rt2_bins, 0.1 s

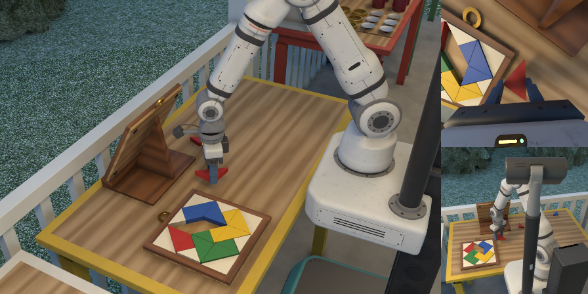R 437 186 76, 0 -1 -100, 54 -84 0, 48. Base. Camera -35 1140 960, 34 -73 -60, -91 -42 -1

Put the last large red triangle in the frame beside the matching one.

0 128 145 128 129 128 131 154 128 128 128
